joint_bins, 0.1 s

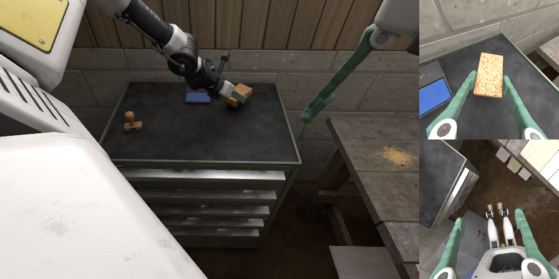R joints 167 -5 -98 90 -76 48 -173, 430 56 392, 0 0 -100, 0 -100 0, 124. L joints -38 133 20 95 -5 -22 -45, 732 499 65, 72 5 -69, 8 -100 1, 60. Torso joints 445. Camera 176 57 584, 47 49 -74, 72 -69 0

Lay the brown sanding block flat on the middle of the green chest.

128 128 128 128 128 128 128 255 130 126 130 137 115 115 143 107 128
